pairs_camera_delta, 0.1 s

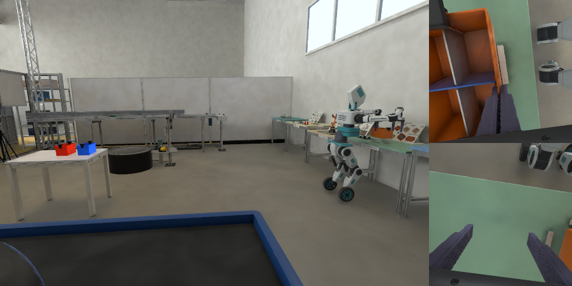R 2257 -153 2752, 1 98 19, -9 -19 98, 100. L 2232 -177 3077, 0 98 19, -100 2 -7, 2. Base. Camera 596, -1 -98 -19

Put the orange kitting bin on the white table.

R: position x=+0 y=+0 z=+0 | L: position x=+0 y=-1 z=+0 rotation rx=-0.3 ry=+0.1 rz=-0.7 grip=-2 | base forward=-1 left=+0 turn_left=+0.2
